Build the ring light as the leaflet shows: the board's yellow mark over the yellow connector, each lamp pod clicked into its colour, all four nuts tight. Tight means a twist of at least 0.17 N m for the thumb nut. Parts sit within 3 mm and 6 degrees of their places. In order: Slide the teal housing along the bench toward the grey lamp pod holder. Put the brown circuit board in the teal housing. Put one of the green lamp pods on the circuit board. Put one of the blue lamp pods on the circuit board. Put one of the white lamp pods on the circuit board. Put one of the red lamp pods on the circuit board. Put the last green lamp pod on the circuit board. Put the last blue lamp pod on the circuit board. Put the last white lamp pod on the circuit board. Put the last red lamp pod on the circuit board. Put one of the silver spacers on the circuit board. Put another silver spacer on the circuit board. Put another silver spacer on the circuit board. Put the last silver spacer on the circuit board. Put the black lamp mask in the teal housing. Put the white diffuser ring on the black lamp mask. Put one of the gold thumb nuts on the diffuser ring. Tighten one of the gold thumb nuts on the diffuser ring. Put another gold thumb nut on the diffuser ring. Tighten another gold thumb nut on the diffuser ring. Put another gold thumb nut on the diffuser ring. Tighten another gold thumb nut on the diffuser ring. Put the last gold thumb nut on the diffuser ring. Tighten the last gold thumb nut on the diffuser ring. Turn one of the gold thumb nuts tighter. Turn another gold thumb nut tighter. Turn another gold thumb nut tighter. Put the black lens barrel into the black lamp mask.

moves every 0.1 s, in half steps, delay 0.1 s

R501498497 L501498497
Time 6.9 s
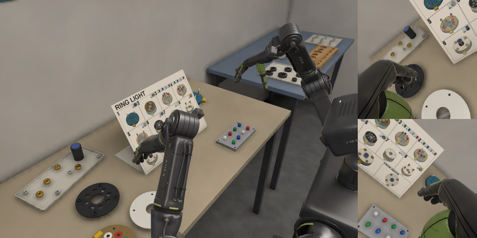C534 R569619486500600500418500558096t515488623i521606624m504606625r487607622l472604602e636626493 L484644403500600501581500441096t515512623i521394624m504394625r487393622l472396602e493647333

E499510
E497536
E495567
L502498499 E493591
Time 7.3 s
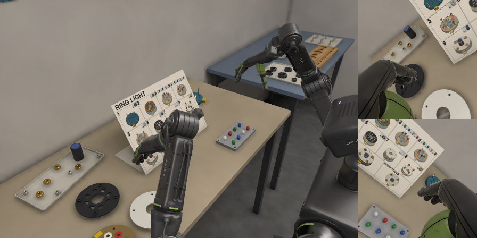C534 R568619486500600500418500558096t515488623i521606624m504606625r487607622l472604602e635626493 L484644403500600500581500441096t515512623i521394624m504394625r487393622l472396602e493647333

E493596
E494580
hold
hold
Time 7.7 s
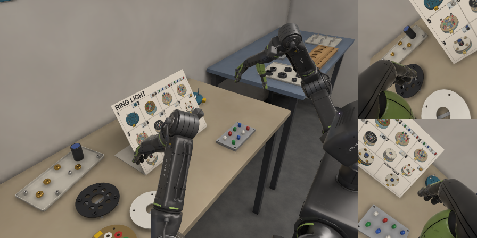C534 R568619486500600500418500558096t515488623i521606624m504606625r487607622l472604602e635626493 L484644403500600500581500441096t515512623i521394624m504394625r487393622l472396602e493647333

hold
hold
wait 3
R502496499 L500496497
R502488499e500490500 L500488497e500490500
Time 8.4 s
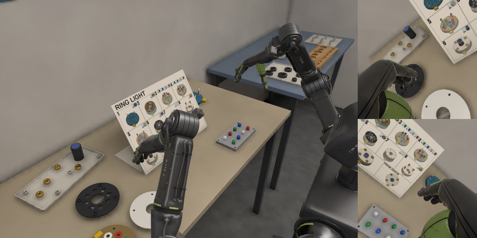C534 R568619486500600500418500558096t515488623i521606624m504606625r487607622l472604602e635626493 L484644403500600500581500441096t515512623i521394624m504394625r487393622l472396602e493647333

R502474496e500476500 L502476499e500478500
R502462496e500464500 L502462499e500464500
R500452497e497456500 L500452497e501456502
R500446497e496452498 L500446497e500452503
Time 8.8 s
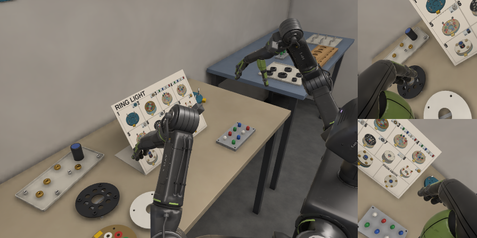C534 R569614486500600500418500558096t515488623i521606624m504606625r487607622l472604602e635621493 L484639403500600501581500441096t515512623i521394624m504394625r487393622l472396602e493643333

R500450497e497456500 L500452497e501456502
R502454499e500458500 L503456498e500458500
R502458499e500460500 L503456498e500458500
R500460497e500462500 L500458497e500460500
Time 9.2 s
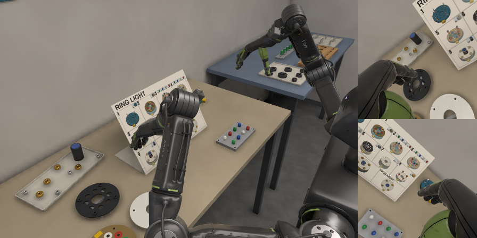C534 R568603486500600500418500558096t515488623i521606624m504606625r487607622l472604602e635611492 L484629403500600501581500441096t515512623i521394624m504394625r487393622l472396602e493632334

R500460497e500462500 L500460497e500464500
R500458497e500462500 L500460497e500462500
R502460496e498462501 L500460497e500462500
R502458496e500460500 L500458497e500460500
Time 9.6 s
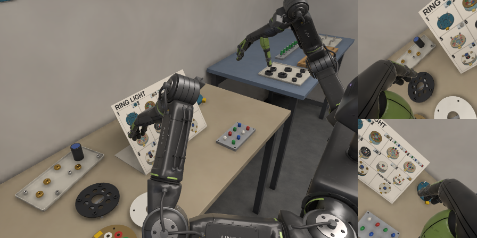C534 R568595486500600500418500558096t515488623i521606624m504606625r487607622l472604602e635602492 L484620403500600500581500441096t515512623i521394624m504394625r487393622l472396602e493624334

R502460499e501462502 L503460498e500462500
R502470499e505468504 L503470498e499468496
hold
R502496496
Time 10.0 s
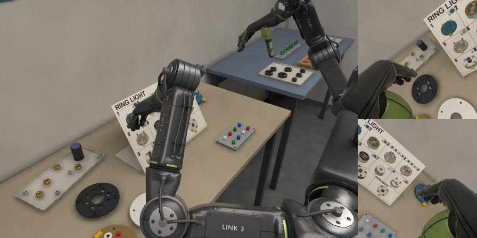C534 R568587486500600500418500558096t515488623i521606624m504606625r487607622l472604602e635594493 L484612403500600501581500441096t515512623i521394624m504394625r487393622l472396602e493615333

hold
hold
hold
R502496499 L500496497
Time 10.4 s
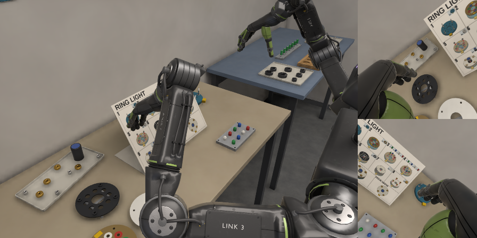C534 R569587486500600500418500558096t515488623i521606624m504606625r487607622l472604602e636594493 L484612403500600500581500441096t515512623i521394624m504394625r487393622l472396602e493615333

E500486
E500461
E500435
E500425
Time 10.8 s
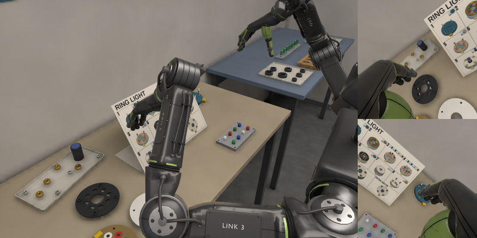C534 R569587486500600500418500558096t515488623i521606624m504606625r487607622l472604602e636594493 L484612403500600500581500441096t515512623i521394624m504394625r487393622l472396602e493615333

E500438
hold
hold
hold
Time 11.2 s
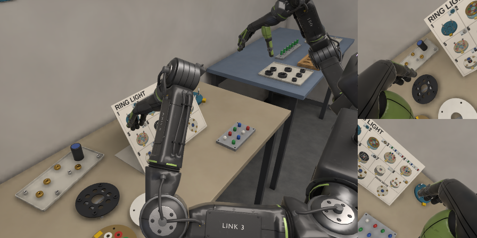C534 R569587486500600500418500558096t515488623i521606624m504606625r487607622l472604602e636594493 L484612403500600500581500441096t515512623i521394624m504394625r487393622l472396602e493615333

hold
hold
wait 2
B503498500
B510493500
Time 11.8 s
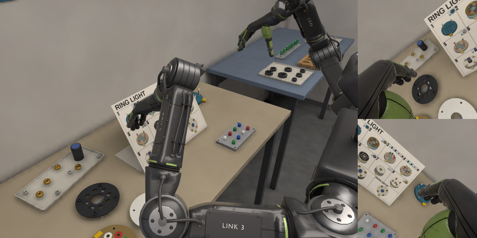C534 R569586486500600500418500558096t515488623i521606624m504606625r487607622l472604602e636594493 L484612403500600501581500441096t515512623i521394624m504394625r487393622l472396602e493615333

B520486500
B531480500
B540474499
B546469499
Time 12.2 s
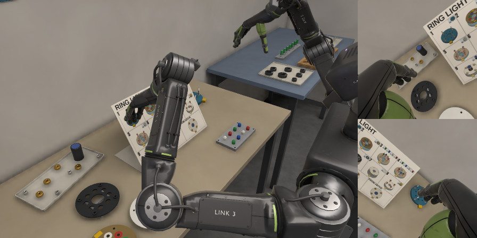C534 R565586496500600501418499558096t515488623i521606624m504606625r487607622l472604602e632594502 L480611413500600501581501441096t515512623i521394624m504394625r487393622l472396602e490615342

B550466500
B552466500
B550466499
B547468499
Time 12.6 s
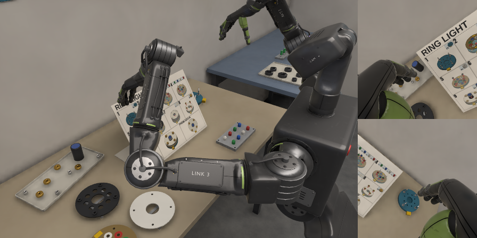C534 R555587523500600500419500558096t515488623i521606624m504606625r487607622l472604602e623594526 L470612440500600500581500441096t515512623i521394624m504394625r487393622l472396602e481615367

B542472500
B534478500
B525484500
B514490500
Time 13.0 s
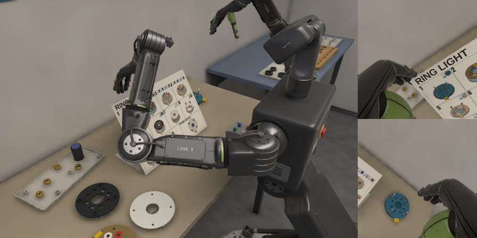C534 R548587543500600500419500558096t515488623i521606624m504606625r487607622l472604602e615594547 L463612460500600500581500441096t515512623i521394624m504394625r487393622l472396602e473615388

hold
hold
hold
hold
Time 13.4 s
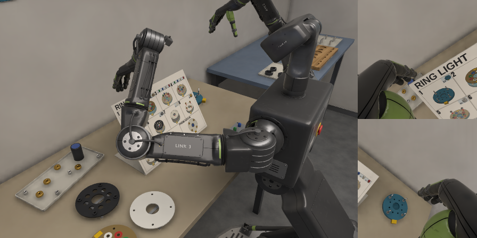C534 R548586544500600501419500558096t515488623i521606624m504606625r487607622l472604602e614593551 L463611461500600501581500441096t515512623i521394624m504394625r487393622l472396602e471615392

hold
hold
hold
hold
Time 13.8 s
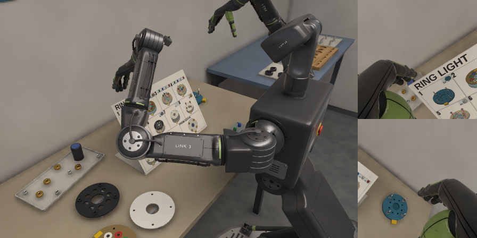C534 R547587545500600500419500558096t515488623i521606624m504606625r487607622l472604602e614594551 L462612462500600500581500441096t515512623i521394624m504394625r487393622l472396602e471615392

hold
hold
R497504502t500509501i500491501m500491500r500491500l500493504
R493512510500498500500t500511501i500488501m500488500r500488500l500491505e510504500
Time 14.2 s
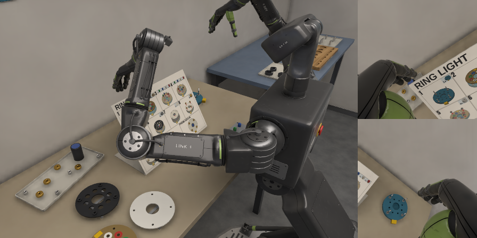C534 R547586545500600500419500558096t515488623i521605624m504606625r487606622l472604602e614594551 L462612462500600501581500441096t515512623i521394624m504394625r487393622l472396602e471615392

R486524522500494500500t500513501i500487501m500488500r500488500l501491504e523504501
R481532533500492500500t500505501i500499500m500499500r500494500e527508503
R474544540500490500500t500519501i500492501m500496500r500495500l500496502
R466556546501488502500t500505500i500498500m500498500l500498501
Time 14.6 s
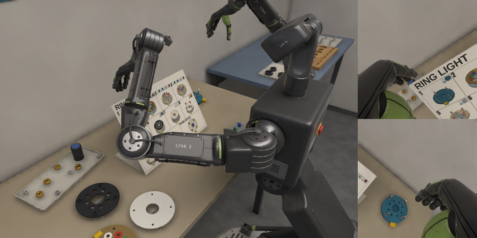C534 R543593551501600500416500554078t515501625i521593626m504595625r488593622l473594607e618595551 L462612462500600501581500441096t515512623i521394624m504394625r487393622l472396602e471615392

R464558553501488502500t501519499i500490500m500493500
R465556554500488500500t500493499i500501499m500497500
R464558553500488500500
R463560548501488502500
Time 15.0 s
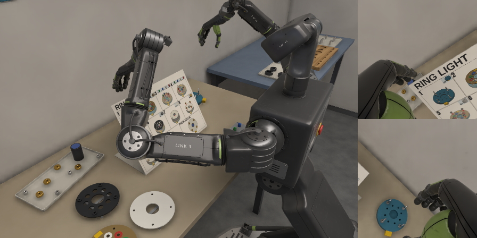C534 R535606563501600500411501546062t515512625i521587626m504589625r488590622l472592608e618602553 L462612462500600500581500441096t515512623i521394624m504394625r487393622l472396602e471615392

R464562543501488502500
R464564540501488502500
R463566538501490502500
R467564536501492502500
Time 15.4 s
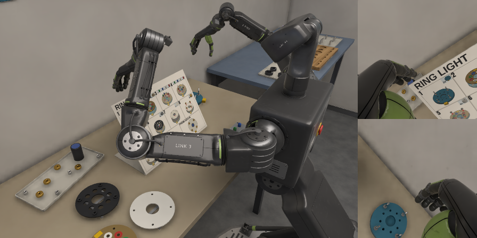C534 R527621573500600500407500537070t515504625i521590625m504589625r488590622l472592608e616608554 L462612462500600500581500441096t515512623i521394624m504394625r487393622l472396602e471615392

R477546523
R485526510
R491516504
R492516503500498500500
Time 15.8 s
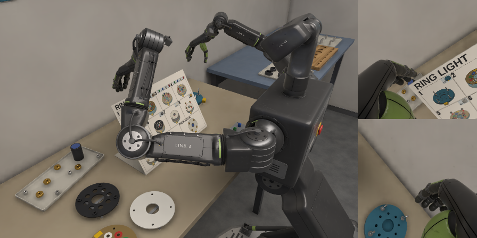C534 R522630578500600500406500535071t515504625i521590625m504589625r488590622l472592608e613612555 L462612462500600500581500441096t515512623i521394624m504394625r487393622l472396602e471615392

R491518504e494500499
R487518502500498500500e499484498
R490516503e507458495
R495510503e511454495
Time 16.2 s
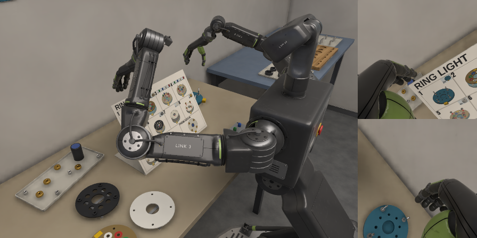C534 R519635579500600500406500533071t515504625i521590625m504589625r488590622l472592608e612612555 L462611462500600500581500441096t515512623i521394624m504394625r487393622l472396602e471615392

hold
hold
hold
R502498499
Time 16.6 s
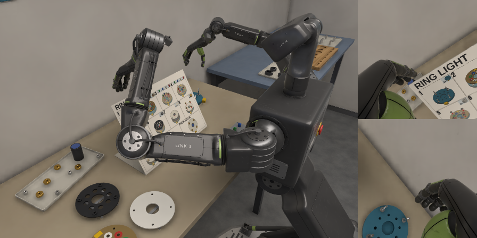C534 R519636580500600500406500533071t515504625i521590625m504589625r488590622l472592608e614606554 L462612462500600500581500441096t515512623i521394624m504394625r487393622l472396602e471615392

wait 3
R502496496
R502494496
R502494496
hold
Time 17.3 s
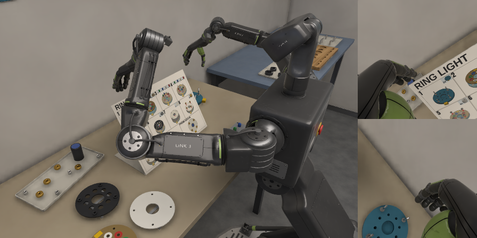C534 R519636580500600500406500533071t515504625i521590625m504589625r488590622l472592608e614606554 L462612462500600500581500441096t515512623i521394624m504394625r487393622l472396602e471615392

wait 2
R499498496
R497500492497502502500
R494502487492502503500
R490504483486504505500
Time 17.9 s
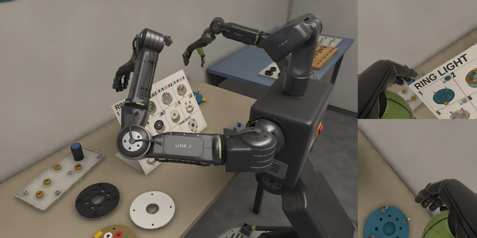C534 R518636579499600498406500534071t515504625i521590625m504589625r488590622l472592608e614606554 L462612462500600500581500441096t515512623i521394624m504394625r487393622l472396602e471615392

R485506476480506509500
R482508471474508511500
R480508468466510511500
R475508464460512513500e493512500
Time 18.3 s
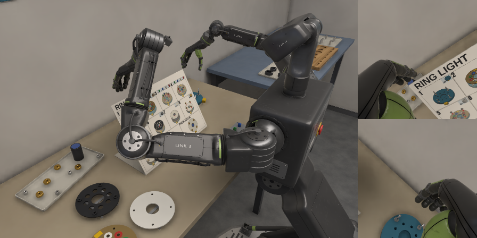C534 R515638573492598481408500539071t515504625i521590625m504589625r488590622l472592608e613608554 L462612462500600500581500441096t515512623i521394624m504394625r487393622l472396602e471615392

R471506459454514515500
R470502458450518516500
R467498460443520516500
R466494463436524513500e491522501
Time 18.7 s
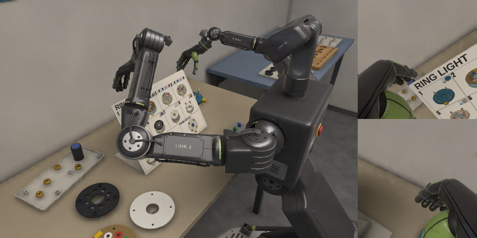C534 R507639564477583450413506549071t515504625i521590625m504589625r488590622l472592608e612612555 L462612462500600501581500441096t515512623i521394624m504394625r487393622l472396602e471615392

R465488468429526514500
R465486475424528514500
R466482487419532513500e496530501
R468476500415534511500
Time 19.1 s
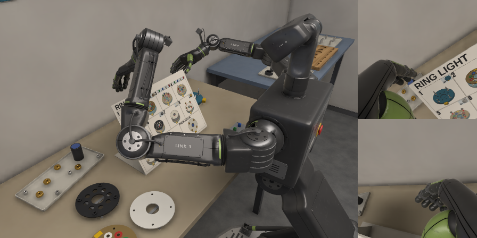C534 R498635557456543421423527557071t515504625i521590625m504589625r488590622l472592608e611618555 L462612462500600500581500441096t515512623i521394624m504394625r487393622l472396602e471615392

R468474513409536510500
R468474528403536512500
R468474542402538513500e490534497
R468472555398542516500
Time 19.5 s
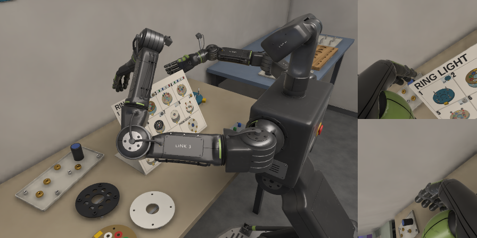C534 R490628562433481428433559546071t515504625i521590625m504589625r488590622l472592608e610625555 L462612462500600500581500441096t515512623i521394624m504394625r487393622l472396602e471615392

R468470562397544517500
R469472556405544518500
R472472544420542515500
R478474528432536511500
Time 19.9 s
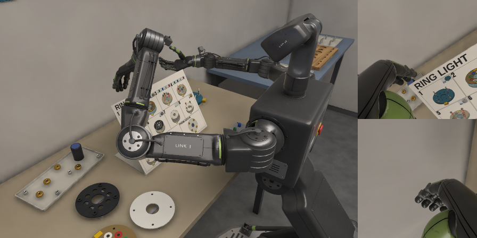C534 R482620578424436485435574516071t515504625i521590625m504589625r488590622l473592608e608633553 L462612462500600500581500441096t515512623i521394624m504394625r487393622l472396602e471615392

R483476514440534508500
R485484503445532502500e475510496
R490492497447528498500
R497506492445526495500
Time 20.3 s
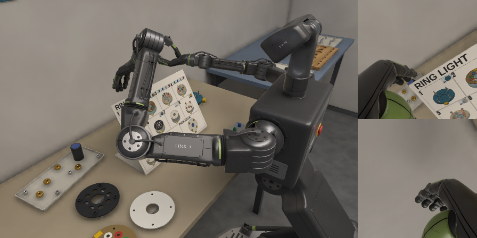C534 R479617583429438533433575499071t515504625i521590625m504589625r488590622l473592608e603636552 L462612462500600501581500441096t515512623i521394624m504394625r487393622l472396602e471615392

R507514495437526493500
R515534497424528490500
R528552505410532490500
R540564511398536494500e487488499
